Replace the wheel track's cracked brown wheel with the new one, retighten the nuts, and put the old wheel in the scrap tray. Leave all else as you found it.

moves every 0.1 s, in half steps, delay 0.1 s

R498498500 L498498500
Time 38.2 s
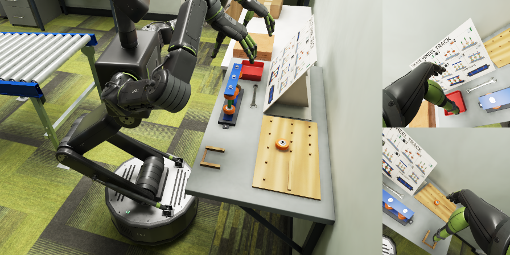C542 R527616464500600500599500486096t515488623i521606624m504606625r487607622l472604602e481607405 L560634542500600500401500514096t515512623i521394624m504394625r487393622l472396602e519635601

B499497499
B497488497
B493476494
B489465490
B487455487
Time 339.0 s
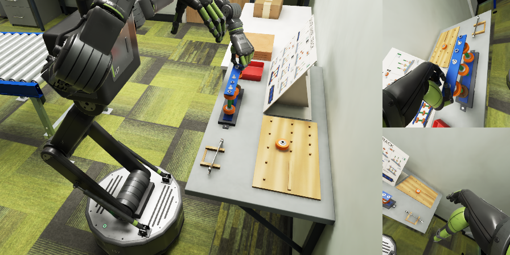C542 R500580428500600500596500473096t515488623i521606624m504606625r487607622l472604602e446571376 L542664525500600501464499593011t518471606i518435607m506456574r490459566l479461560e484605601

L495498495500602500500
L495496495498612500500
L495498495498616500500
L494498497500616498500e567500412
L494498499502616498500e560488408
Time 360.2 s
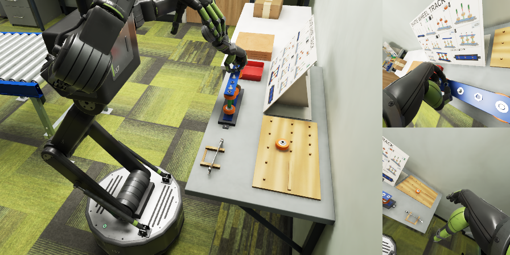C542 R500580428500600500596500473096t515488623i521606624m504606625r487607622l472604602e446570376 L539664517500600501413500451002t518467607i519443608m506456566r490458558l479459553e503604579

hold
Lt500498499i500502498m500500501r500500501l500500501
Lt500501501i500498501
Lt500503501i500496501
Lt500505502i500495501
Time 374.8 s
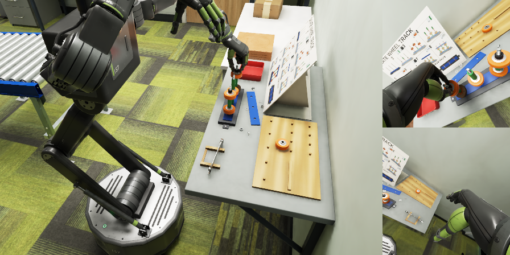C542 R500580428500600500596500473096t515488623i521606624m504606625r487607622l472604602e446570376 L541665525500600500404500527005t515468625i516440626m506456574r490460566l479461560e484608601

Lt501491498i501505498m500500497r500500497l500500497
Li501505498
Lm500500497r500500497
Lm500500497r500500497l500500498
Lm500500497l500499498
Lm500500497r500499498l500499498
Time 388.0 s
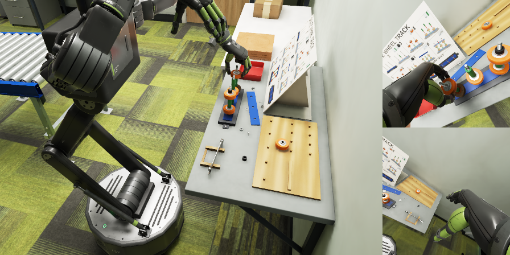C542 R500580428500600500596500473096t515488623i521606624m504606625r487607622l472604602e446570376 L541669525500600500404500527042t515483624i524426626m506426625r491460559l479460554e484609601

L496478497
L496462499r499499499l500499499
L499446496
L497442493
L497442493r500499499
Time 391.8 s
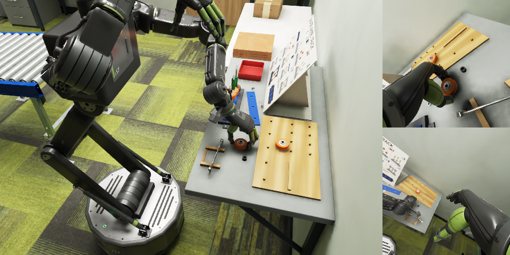C542 R500580428500600500596500473096t515488623i521606624m504606625r487607622l472604602e446571376 L538695447500600500404500527045t515485624i524425626m506425626r490458557l478458552e514625528

Li500490499m500490500r500501504l500502503
Lt500504500l500501502
Lr500503504l501502503
Lr500502504l501502503
hold
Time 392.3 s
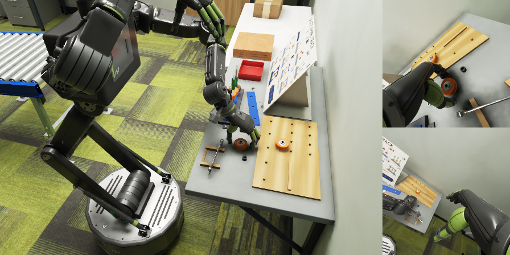C542 R500580428500600500596500473096t515488623i521606624m504606625r487607622l472604602e446571376 L538696447500600500404500527063t515492625i524414625m506414626r490460562l478461555e514625528

L500486502l500500502
L500462502r500499502
L500446502l500500501
L498442502l500500501e505462507
L498454502
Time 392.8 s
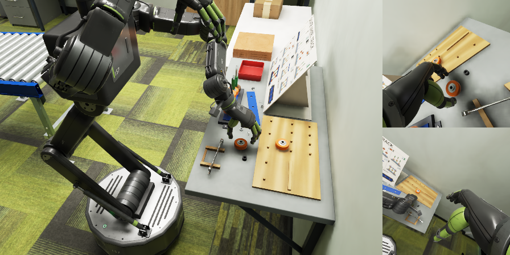C542 R500580428500600500596500473096t515488623i521606624m504606625r487607622l472604602e446571376 L539688448500600500404500527063t515492625i524414625m506414626r490460565l478462558e514621529

L498476502l500499501
hold
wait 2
L500498502
Lm500501500
Lt500505500i498494501m499512496
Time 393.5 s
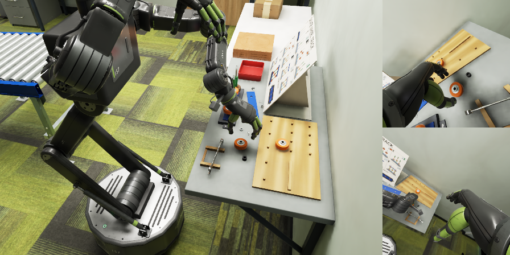C542 R500580428500600500596500473096t515488623i521606624m504606625r487607622l472604602e446571376 L539683448500600500404500527063t515492625i524414625m506414626r490460566l478461559e515617530

Lt500512500i495487500m499533479
Lt500517499i494485499m500538461
Lt500515498i493487498m501526457
Lm501510471
Li498497499
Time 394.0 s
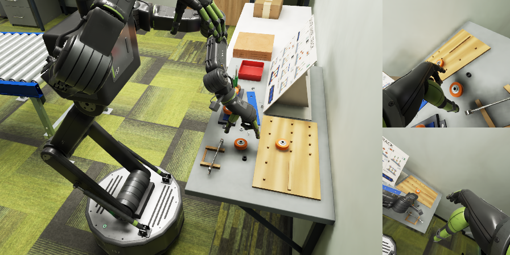C542 R500580428500600500596500473096t515488623i521606624m504606625r487607622l472604602e446571376 L539684448500600500404500527069t515510623i516396624m506455582r490460566l478461559e515617530

Lm500501496
hold
Lt500498501i500502501
L499464504t500482502i500518502
L501414506t500483502i500517502
Re502500500 L502382512i500513500e503436519
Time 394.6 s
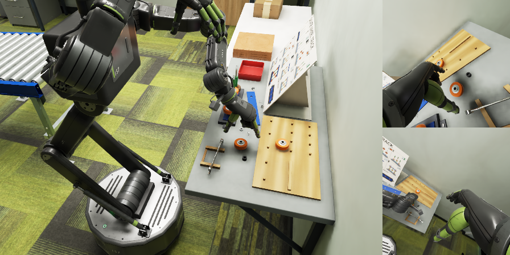C542 R500580428500600500596500473096t515488623i521606624m504606625r487607622l472604602e446571376 L539681448500600500404500527064t515508624i515400625m506457575r490460566l478461559e515616530

L501378520t500492499i500509499e500432524
L500404551496500501500t500491499i500510499e499452557
L501444591491500505500t500489500i500512500e495480605
L503472620487500504500t500489500i500512500e486500636
L501486632485500504500t500490500i500505500e470506645
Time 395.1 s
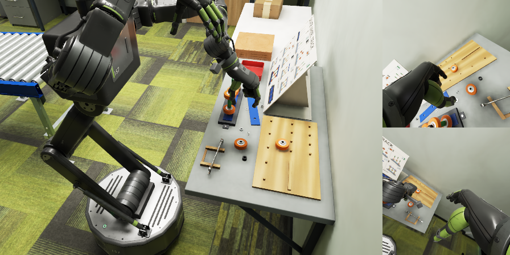C542 R500580427500600500596500473096t515488623i521606624m504606625r487607622l472604602e446571376 L539655458499600497404500527033t515487624i515422625m506457575r490460566l478461559e515603545

L499490632487500504500t500493500i500504500
L497490629489500506500t500497499i500506499m500500499
L500488626487502506500t501484496i502521495m500500497r500499498l501500498
L500492626487500504500t501492499i501507499m500500499r500499500l501500500
L500496626487500504500t502482495i502514496m500500498r500500498l501500498e405512608
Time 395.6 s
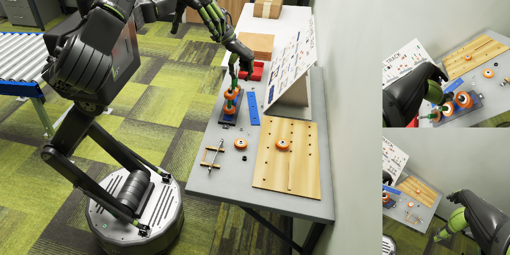C542 R500580428500600500596500473096t515488623i521606624m504606625r487607622l472604602e446571376 L540652493496599484404500527013t515475623i516435624m506457573r490460565l478461559e501606583

L502500626487500504500t499508502i498488503m500500502r500500501l500500501e400510593
L505522608491500503500e411512571
L509550583r500500502
L508570548
L505580519
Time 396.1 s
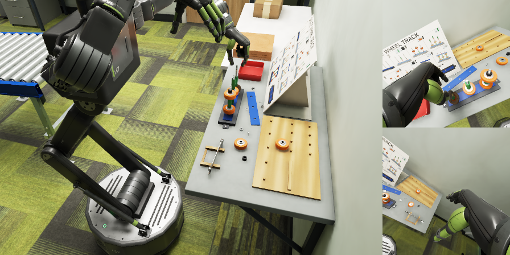C542 R500580429500600500596500473096t515488623i521606624m504606625r487607622l472604602e446571376 L541657523493597475404500527016t515475624i515431625m506457574r490459566l479461559e478610605

L500576502
L496558497
L496536497
hold
hold
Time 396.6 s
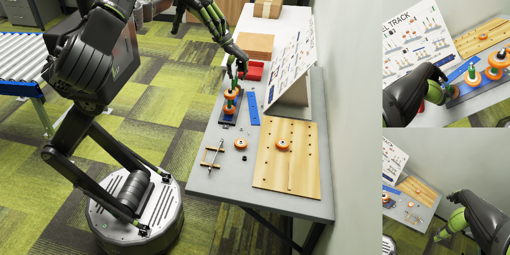C542 R500580428500600500596500473096t515488623i521606624m504606625r487607622l472604602e446571376 L542675525493597475404500527018t515476624i515430625m506457574r490460566l479461559e477614606

hold
hold
Lt500495500i500505500
hold
Lt500495500i500505500
Lt500496500i500506500
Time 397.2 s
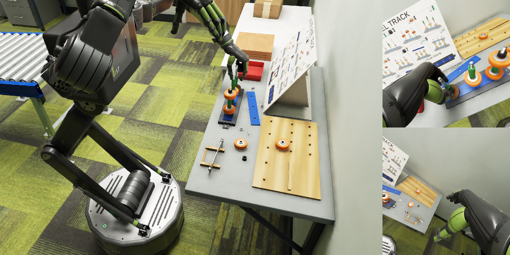C542 R500580428500600500596500473096t515488623i521606624m504606625r487607622l472604602e446571376 L542675525493597475404500527012t515472624i515434626m506457574r490460566l479461559e478614605

Lt500496500i500505500
Lt500496500i500506500
Lt500501500i501506500
Li501506500
Lt500499500i500504500
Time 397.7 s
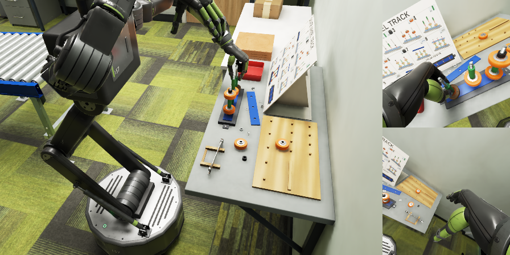C542 R500580428500600500596500473096t515488623i521606624m504606625r487607622l472604602e446571376 L542675525493597475404500527006t515470625i516441626m506457574r490460566l479461559e478614605

Lt501492498i501504498m500500499r500500499l500500499
Lm500500497r500500497l500500498
Lt501491498i501505498l500500497
Lt500493499m500500497r500500497
L498498500m500500497r500500497l500499498
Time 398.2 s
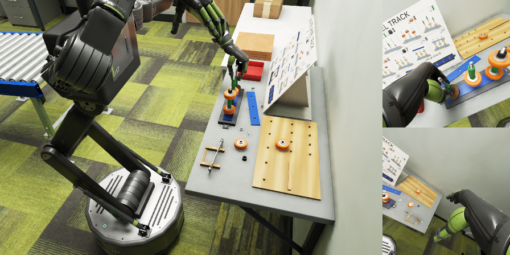C542 R500580428500600500596500473096t515488623i521606624m504606625r487607622l472604602e446571376 L542675525493597475404500527004t515469624i516442626m506457572r490460563l478461557e478614605

Lr500499498
hold
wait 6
L498482500
L496466499
L496450499
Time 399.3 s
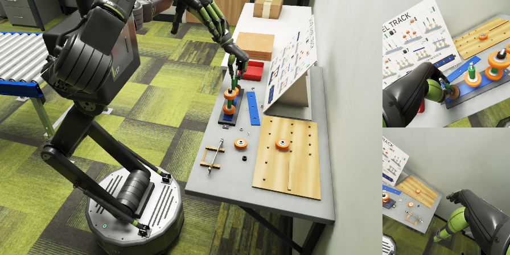C542 R500580428500600500596500473096t515488623i521606624m504606625r487607622l472604602e446571376 L542673525493597475404500527004t515469625i516442626m506457569r490459561l478460556e477614606

L496440497t501493498m500499499r500500499l501500499
L498438498i501506498m500499498
L498440500i501507498
L496440499
L494440497
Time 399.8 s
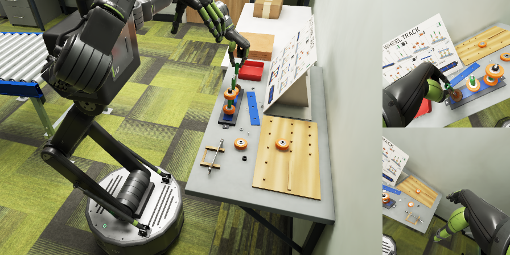C542 R500580428500600500596500473096t515488623i521606624m504606625r487607622l472604602e446571376 L541658525493597475404500527004t515468624i516442626m506456567r490459560l479460555e476611606

L493446491
L493454481
L490466464e523484483
L484478447
L476486423t501494499i500506499
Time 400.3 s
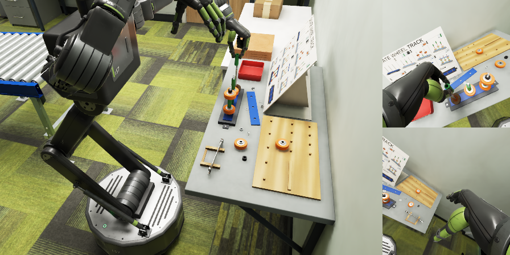C542 R500580429500600500596500473096t515488623i521606624m504606625r487607622l472604602e446571376 L540646520493597475404500527004t515468624i516442626m506456567r490459560l479460555e479608605

L469490402
L467494395i501506498m500500501
L464496397
L462500397e566480422
L463500395
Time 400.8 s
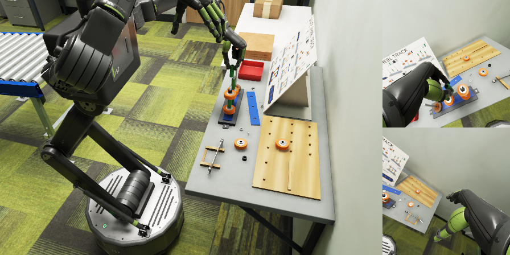C542 R500580428500600500596500473096t515488623i521606624m504606625r487607622l472604602e446571376 L532645494493597476404500527004t515468625i516443626m506456568r490459560l479460555e495605591

L465500395
L466506399
L471534416
L478568438
L484592463e518544454
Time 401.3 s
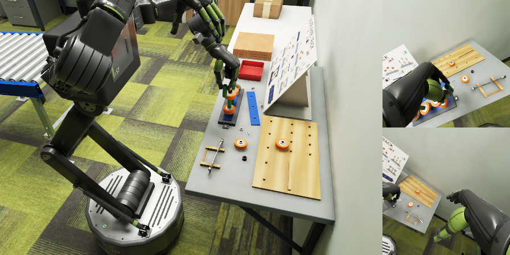C542 R500580428500600500596500473096t515488623i521606624m504606625r487607622l472604602e446571377 L524651468493597476404500527004t515468625i516442626m506456568r490459560l479460555e510603566

L489602480498500500500
L492604487
L493600491t501493498i501507498m500500499
L495582493t501492498r499499499l500500499e499546484
L498560498i501508498m500500498
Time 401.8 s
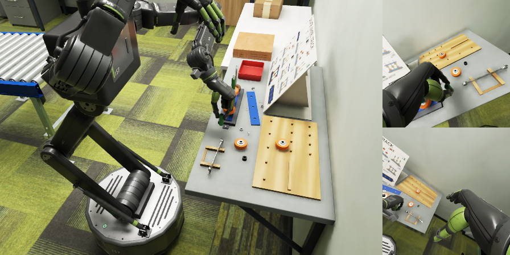C542 R500580428500600500596500473096t515488623i521606624m504606625r487607622l472604602e446571377 L521678463493597475404500527004t515468625i516442626m506456568r490459560l479460555e513619557

L498542498r500499498
L498536500t501495498i501506498r500500499
L498524502m500501500
L499518504m500501501r500500501l500500501
L500508502t501494499i500505499
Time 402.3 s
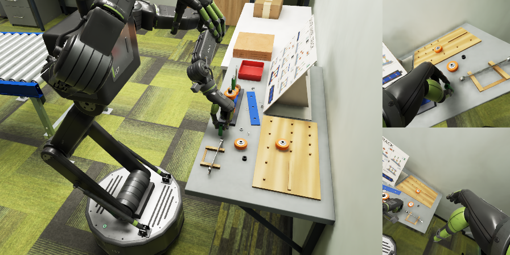C542 R500580428500600500596500473096t515488623i521606624m504606625r487607622l472604602e446571376 L521689462493597475404500527004t515468624i516443626m506456567r490458559l479460554e512626556

hold
L498500502
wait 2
Lt500497499i500503499
Lt500500499i500499500
Lt500502500i500498500
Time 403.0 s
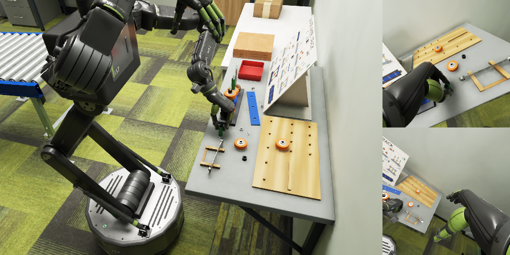C542 R500580428500600500596500473096t515488623i521606624m504606625r487607622l472604602e446571376 L521689462493597475404500527004t515468625i516443626m506456567r490458560l478460554e512626556

Lt500504500i499496500
Lt500510500i499487499m500500502r500501502l500500501
Lt500508500m500501503r500502503l500500502
Lt500503500i500492499m500501504r500502503l500500502
Li500498500m500501503r500501503
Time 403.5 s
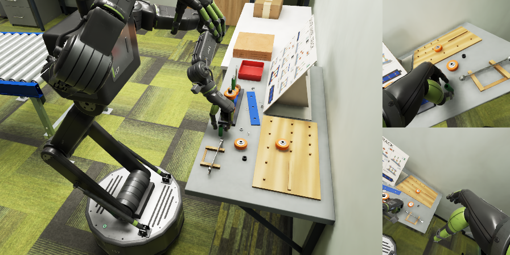C542 R500580428500600500596500473096t515488623i521606624m504606625r487607622l472604602e446571376 L522690463493597475404500527017t515477624i515432625m506457569r490459562l478460555e512627556

Lt500498500m500500502l500500502
Lm500499502r500500502
L498484502i500501500
L498462502m500499502r500500501l501501502
L498446500e506464499
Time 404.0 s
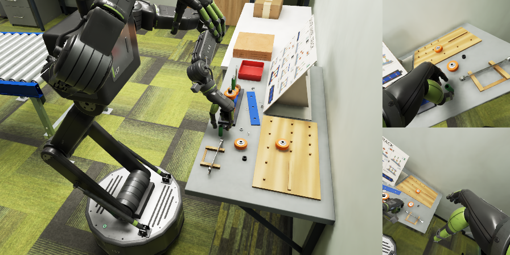C542 R500580428500600500596500473096t515488623i521606624m504606625r487607622l472604602e446571376 L521688463493597475404500527017t515476624i515430625m506457573r490460565l478460558e512626556

L500440498
L500452500
hold
L498494500
L498498500
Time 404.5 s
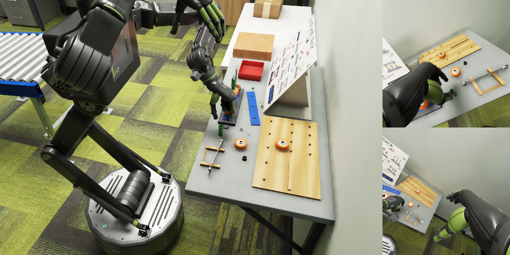C542 R500580428500600500596500473096t515488623i521606624m504606625r487607622l472604602e446571376 L522677462493597475404500527017t515476624i515430625m507456574r490460566l479461560e513619557

hold
hold
L498498502
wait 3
L500446502t500512500i500488500
L501398508t500517500i500483500
Re500500500 L508390536496500501500e488436547
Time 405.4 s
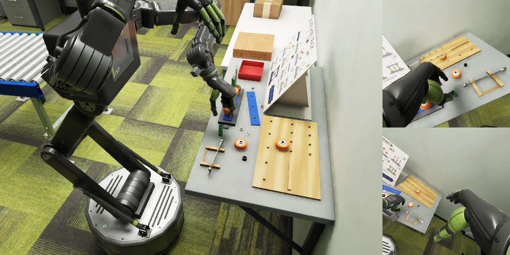C542 R500580428500600500596500473096t515488623i521606624m504606625r487607622l472604602e446571376 L522670463493597475404500527026t515481625i515424626m507456574r490460566l479461560e513617557

L519410568491500503500
L531440598487500504500
L535470619485500504500
L536488626485500504500
L536494624485500506500e402508616
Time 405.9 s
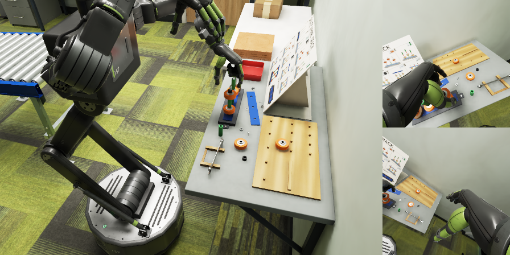C542 R500580428500600500596500473096t515488623i521606624m504606625r487607622l472604602e446571376 L529653485491593466404500527043t515493624i515414625m507456574r490460566l479461560e502608582

L537494620485500506500e401504595
L535496617485500504500e404506578
L532506615487500504500
L530520604489500502500
L522546577494500501500
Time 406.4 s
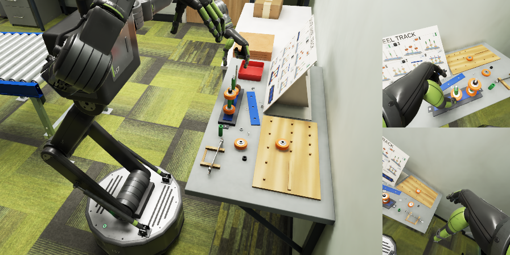C542 R500580428500600500596500473096t515488623i521606624m504606625r487607622l472604602e446571376 L538653517487587453404500526043t515493624i515414625m507456574r490460566l479461560e477610606

L511570544
L501584518
L495588505
L494586499
L496582499
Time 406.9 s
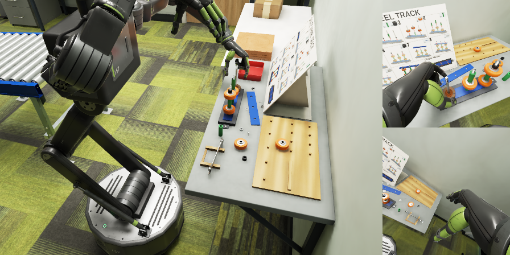C542 R500580428500600500596500473096t515488623i521606624m504606625r487607622l472604602e446571376 L541674526486586452404500527043t515493624i515414625m507456574r490460566l479461560e471614609

L498568500
L498548500
L498524500
L498506498
hold
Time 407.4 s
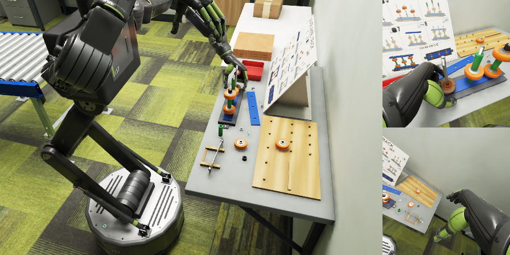C542 R500580429500600500596500473096t515488623i521606624m504606625r487607622l472604602e446571376 L541688526487586452404500527043t515493624i515414625m507456574r490460566l479461560e475617607

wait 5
L498496498
hold
hold
hold
L500500498
L502500498
L502500498
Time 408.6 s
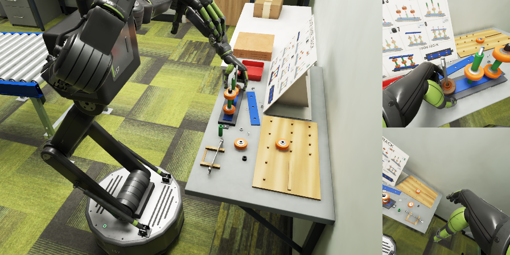C542 R500580428500600500596500473096t515488623i521606624m504606625r487607622l472604602e446571376 L541688526487587452404500527043t515493624i515414625m507456574r490460566l479461560e475618607

hold
hold
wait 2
L496496499
L494494499
hold
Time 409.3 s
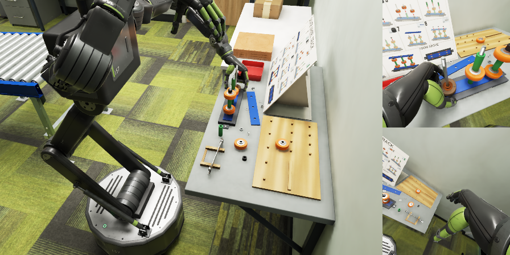C542 R500580428500600500596500473096t515488623i521606624m504606625r487607622l472604602e446571376 L541688526487587452404500527043t515493624i515414625m507456574r490460566l479461560e476618606

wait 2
Lt500494500i500505500
hold
Lt500494500i500505500
Lt500496500i500505500
Li500505500
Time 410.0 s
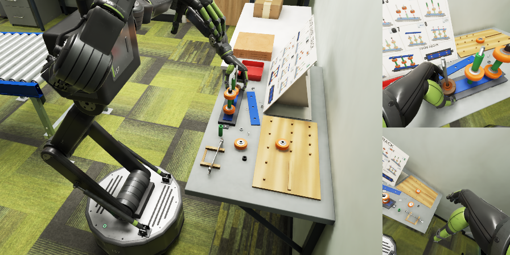C542 R500580428500600500596500473096t515488623i521606624m504606625r487607622l472604602e446571376 L541688526487587452404500527035t515487624i515418625m507456574r490460566l479461560e475618607

Lt500497500i500505500
Lt500497500i500505500
Lt500496500i500505500
Lt500498500i500502500
Lt500494499i500506499m500500498r500499499l500500498
Lt501492499i501508499m500500497r500500497
Lt500492499m500500497l501500497
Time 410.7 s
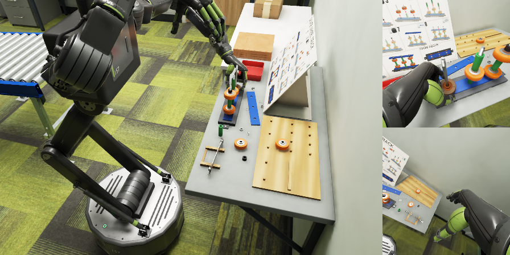C542 R500580428500600500596500473096t515488623i521606624m504606625r487607622l472604602e446571376 L541688526487587452404500527028t515483624i515425626m507456573r490460565l479461559e475618607

Lt500491499i501510499m500500497r500500497
Lm500500497r500500497l501499498
Lm500500497r500500497l500500498
L498492498
L498478498t501490499i501509498m500500497r500500497l500500498
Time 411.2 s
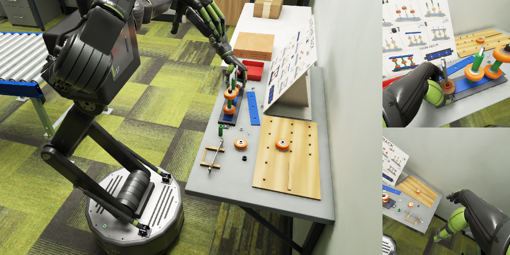C542 R500580428500600500596500473096t515488623i521606624m504606625r487607622l472604602e446571376 L541688526487587452404500527027t515483624i515426626m507456568r490460560l479460555e475618607

L500462498
L498450500m500500497r500499498l500499498
L498442500
L500438498m500499498r499499499l500499498
L500438498
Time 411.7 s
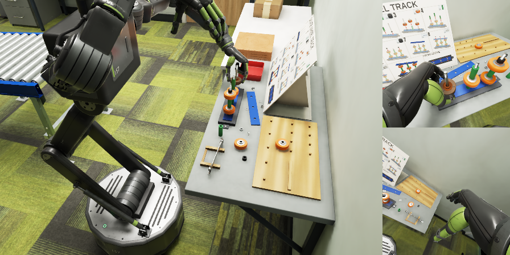C542 R500580428500600500596500473096t515488623i521606624m504606625r487607622l472604602e446571376 L541677526487587452404500526027t515483624i515426625m507456565r491460558l479459553e473615608

L500440498m500499498r500499499l500499499
L500438498
L500440498
L499442496r499499499
L498444489
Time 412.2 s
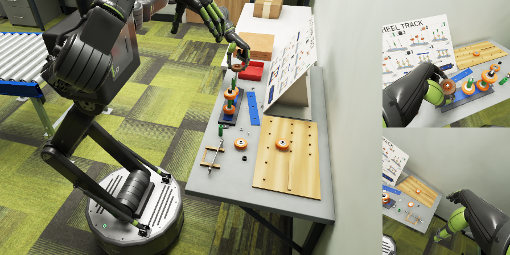C542 R500580428500600500596500473096t515488623i521606624m504606625r487607622l472604602e446571376 L542661525487587452404500526028t515484625i515426625m507455562r490459557l478458551e471613609

Re498500500 L494454477e511488496
L490468460
L488482437
L490494413
L493498393
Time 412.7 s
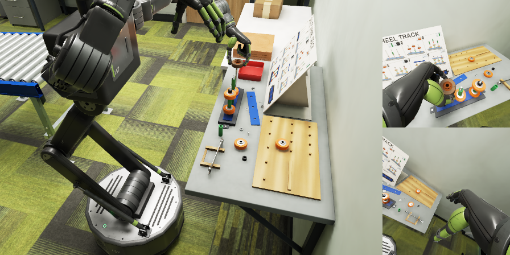C542 R500580428500600500596500473096t515488623i521606624m504606625r487607622l472604602e446571376 L540653515487587452404500527028t515483625i515426625m507455562r490458556l478458551e475611607

L494496388
L496494390e578496434
L497494394e573492425
L497496396e567494424
L494498398
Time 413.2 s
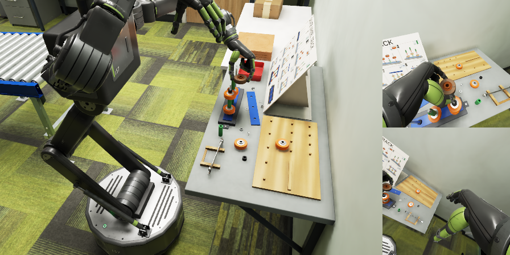C542 R500580428500600500596500473096t515488623i521606624m504606625r487607622l472604602e446570376 L540652486486587452404500527028t515483625i515426625m507455562r490458556l478458551e495610590

L495502396
L495510396
L491522397e544512406
L483534404
L478544409
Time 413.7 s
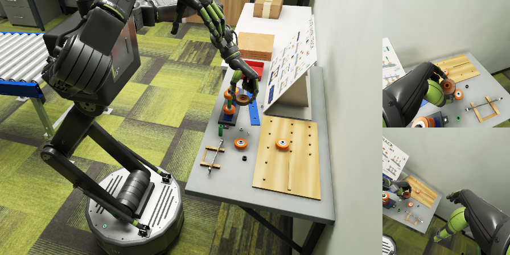C542 R500580428500600500596500473096t515488623i521606624m504606625r487607622l472604602e446571376 L538656457486587452404500527028t515483625i515426625m507455562r490458556l478458551e510612566

L478548411
L478552413
L478554413e505536410
L478554411e499530407
L480554410
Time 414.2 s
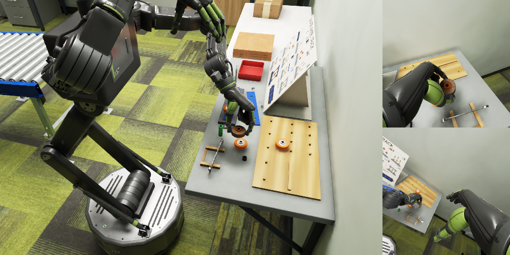C542 R500580428500600500596500473096t515488623i521606624m504606625r487607622l472604602e446571377 L533670433486587452404500527028t515483625i515426625m507455562r490458556l478458551e515621542

L482556414
L483554420
L485554441
L492552472e483528465
L499546496
